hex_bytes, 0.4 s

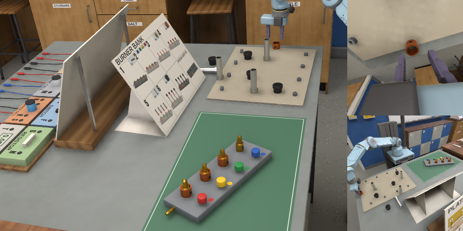R 357 795 1865, 0 100 0, -90 0 44, 44. Base. Camera 860, -6 52 85, 99 11 0

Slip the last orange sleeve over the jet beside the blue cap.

7F77FD852800800800631800800800
